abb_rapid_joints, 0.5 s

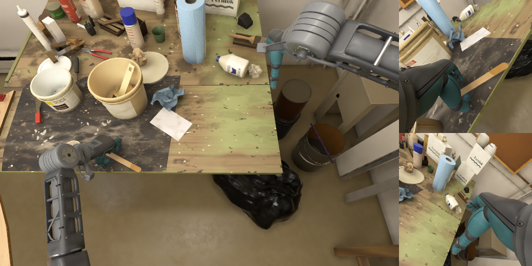R joints 109 5 -92 69 -105 80 -115, 633 67 1109, 0 0 -100, 100 0 0, 96, tips 15 -12 123, 21 106 124, 4 106 125, -13 107 122. L joints 4 54 12 80 77 -71 -45, 501 572 807, 0 0 -100, -89 46 0, 20, tips 17 -22 107, 17 -72 108, 6 -43 75, -10 -40 66. Torso joints 357. Base. Camera 193 232 1587, 46 4 -89, 1 -100 -4
T_ROB_R: MoveAbsJ [109.1,5.4,-92.3,68.6,-105.3,79.9,-115.1], vmax, fine, tool0;
T_ROB_R: g_MoveTo 96.0;
T_ROB_R: Set_thumb [14.9,-12.0,123.1];
T_ROB_R: Set_index [21.1,105.6,124.2];
T_ROB_R: Set_middle [3.9,106.3,125.3];
T_ROB_R: Set_ring [-12.6,106.7,121.6];
T_ROB_L: MoveAbsJ [4.4,54.3,12.5,80.1,76.9,-71.3,-45.3], vmax, fine, tool0;
T_ROB_L: g_MoveTo 20.2;
T_ROB_L: Set_thumb [17.0,-22.2,106.7];
T_ROB_L: Set_index [16.7,-71.7,107.5];
T_ROB_L: Set_middle [6.1,-43.1,74.6];
T_ROB_L: Set_ring [-9.9,-40.1,66.0];
Set_torso [357.3];
Set_base [0.0,0.0,0.0];

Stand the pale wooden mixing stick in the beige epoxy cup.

T_ROB_R: MoveAbsJ [109.1,5.4,-92.3,68.7,-105.3,79.9,-115.0], vmax, fine, tool0;
T_ROB_L: MoveAbsJ [4.3,53.4,11.9,79.0,76.5,-70.3,-46.4], vmax, fine, tool0;
T_ROB_L: g_MoveTo 20.1;
T_ROB_L: Set_thumb [17.0,-21.9,106.7];
T_ROB_L: Set_index [17.0,-71.2,108.2];
T_ROB_L: Set_middle [6.1,-43.1,74.7];
T_ROB_L: Set_ring [-9.9,-40.0,66.6];
Set_base [-0.2,0.0,0.0];
